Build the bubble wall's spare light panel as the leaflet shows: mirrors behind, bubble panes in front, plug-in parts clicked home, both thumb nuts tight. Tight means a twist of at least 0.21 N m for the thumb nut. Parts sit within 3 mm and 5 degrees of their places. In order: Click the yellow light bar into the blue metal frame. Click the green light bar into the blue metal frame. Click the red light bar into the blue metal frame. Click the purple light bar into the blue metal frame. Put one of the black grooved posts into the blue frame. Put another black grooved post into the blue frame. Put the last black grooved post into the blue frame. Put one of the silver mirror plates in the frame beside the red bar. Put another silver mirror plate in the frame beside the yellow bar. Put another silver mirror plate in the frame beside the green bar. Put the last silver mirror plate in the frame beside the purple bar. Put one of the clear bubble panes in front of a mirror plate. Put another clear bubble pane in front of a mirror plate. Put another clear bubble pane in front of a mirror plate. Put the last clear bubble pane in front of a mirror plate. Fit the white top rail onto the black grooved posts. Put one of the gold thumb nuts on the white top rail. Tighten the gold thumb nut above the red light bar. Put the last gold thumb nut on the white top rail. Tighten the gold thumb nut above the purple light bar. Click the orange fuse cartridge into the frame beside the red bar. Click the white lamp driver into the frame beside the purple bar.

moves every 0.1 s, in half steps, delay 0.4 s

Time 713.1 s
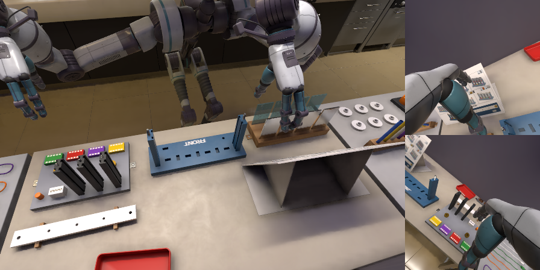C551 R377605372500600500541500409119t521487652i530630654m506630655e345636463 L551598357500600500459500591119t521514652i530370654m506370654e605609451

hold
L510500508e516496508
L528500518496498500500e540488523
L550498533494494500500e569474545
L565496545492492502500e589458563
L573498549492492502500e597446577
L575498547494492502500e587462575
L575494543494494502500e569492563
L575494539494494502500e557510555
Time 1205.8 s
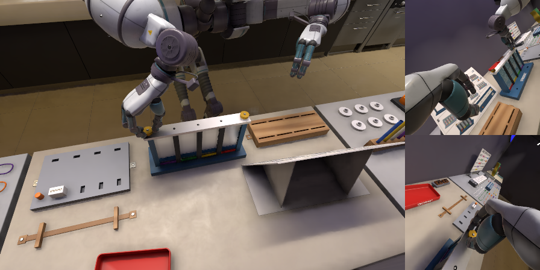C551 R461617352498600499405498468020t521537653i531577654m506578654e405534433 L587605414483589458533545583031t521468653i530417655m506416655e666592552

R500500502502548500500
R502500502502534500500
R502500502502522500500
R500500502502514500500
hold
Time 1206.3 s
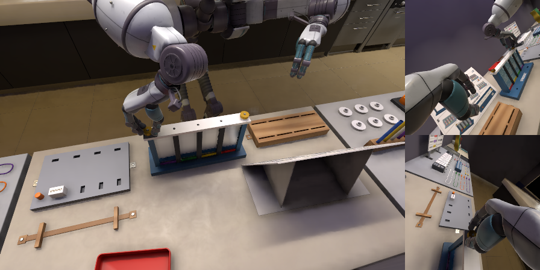C551 R460617352497600500402498518020t522537653i531577654m506577654e415534428 L587605414483589458534545583031t521468653i530417655m506416655e666592552

R502500502500502500500
hold
hold
Rt503507499i499496499m500497499
Rt499500500i500499500m500499500
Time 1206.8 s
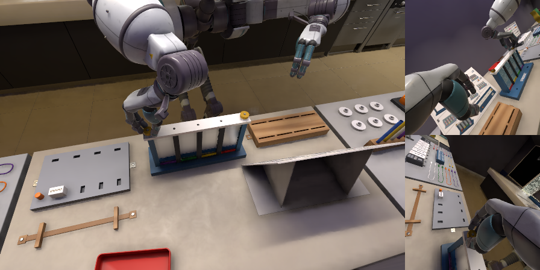C551 R460617352497600501407497537020t521537653i531577654m506578654e419535426 L587605414483589458534545583031t521468653i530417655m506416655e666592552

Rt500499500i500501500m500501500
hold
Rt501499500i500501500m500501500
Rm500502500
Rt500495500i500504500m500505500
Rt500491499i499509499m500509499
Rt500489500i498510499m500508500
Rt500495500i499505500
Rt500500501
Rt500502500i500499500
R500500500500492500500t500502500i500499500
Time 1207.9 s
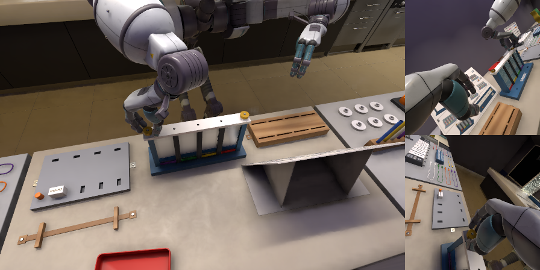C551 R461617352497600501407497538037t521529653i531586654m506586654e419535426 L587605414483589458533545583031t521468653i530417655m506416655e666592553

R502500504500480500500e484500506
R504500506500460500500
R502500506500438500500
R498500504500422500500
R498500502498410500500
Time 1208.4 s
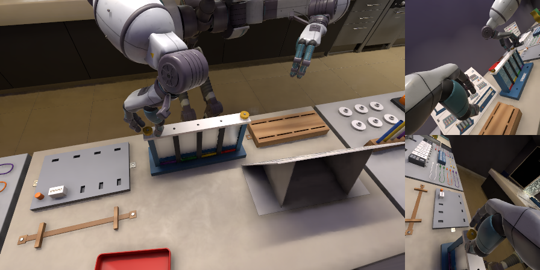C551 R461617352497600501406497533042t521527653i530589655m506589655e419535426 L587605414483589458533545583031t521468653i530417655m506416655e666592553

R498500502498404500500
R498500502498402500500
R496500500498402498500
R496500500500402498500
R496502500500402498500
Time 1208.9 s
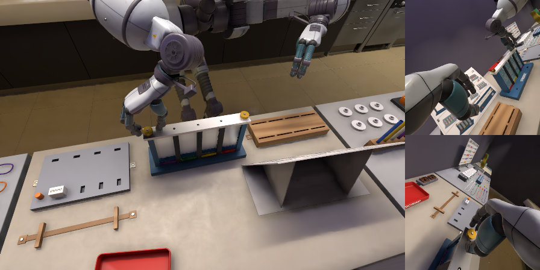C551 R461617353497600500406497467041t521527653i530589655m506589655e406534432 L587605414483589458533545583031t521468653i530417655m506416655e666592553

R496502500500402496500
R496502500498406496500
R496500498498412496500e418608523
R498500498500416498500e440598513
R500500498500420498500
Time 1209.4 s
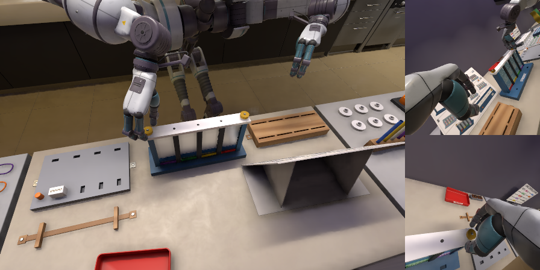C551 R460617353498600498469498405041t521527653i530589655m506589655e377547443 L587605414483589458533545583031t521468653i530417655m506416655e666592553

R500502498500424496500
R498500498500426496500
R498500498502428498500
R498500498502428498500
R500500498502428498500
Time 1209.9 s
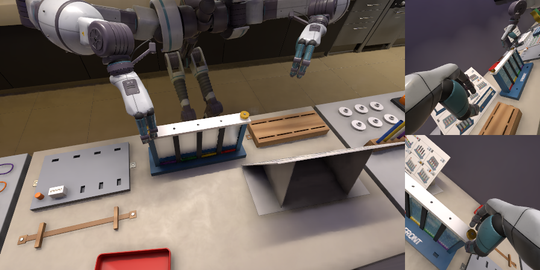C551 R460617353500600497553497415041t521527653i530589655m506589655e357574448 L587605414483589458533545583031t521468653i530417655m506416655e666592553

R502502498502432498500
R502500496502444498500
R502500498502460498500t500501500i500499500m500499500
R500498500502476498500t500505500i500495500m500495500
R500500500502490500500
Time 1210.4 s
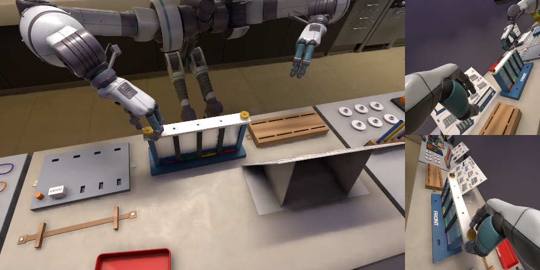C551 R460617353502600498594497466041t521527653i530589655m506589655e360577443 L587605414484589458533545583031t521468653i530417655m506416655e666592552

Rt500505500i500495500m500494500
R500500500500498500500t500504500i500495500m500494500
Rt500504500i500495500m500494500
Rt500504500i500495500m500494500
Rt500499500i500498500m500494500
